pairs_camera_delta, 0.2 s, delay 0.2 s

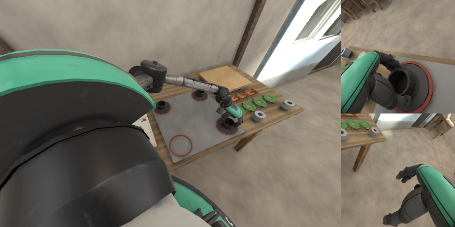R 574 158 177, 5 64 77, 67 -59 45, 84, tips 15 -3 125, 24 96 126, 6 97 125, -10 40 66, -21 40 59. L 336 55 656, 5 64 77, -93 -24 26, 56, tips 16 -9 125, 24 -80 126, 6 -81 126, -10 -43 56, -22 -41 51. Base. Head 52 48. Camera 588, -5 -64 -77

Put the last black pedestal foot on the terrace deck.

R: position x=+0 y=+0 z=+0 thumb thumb_x=+0 thumb_y=+0 thumb_z=+0 index index_x=+0 index_y=+0 index_z=+0 middle middle_x=+0 middle_y=+0 middle_z=+0 ring ring_x=+0 ring_y=+0 ring_z=-1 little little_x=+0 little_y=+0 little_z=+0 | L: position x=+0 y=+0 z=+0 grip=+27 thumb thumb_x=-1 thumb_y=+13 thumb_z=+0 index index_x=+0 index_y=-16 index_z=+0 middle middle_x=+0 middle_y=-15 middle_z=+0 ring ring_x=+0 ring_y=+2 ring_z=+8 little little_x=+1 little_y=+2 little_z=+6 | head pan=-0.1 tilt=-0.1
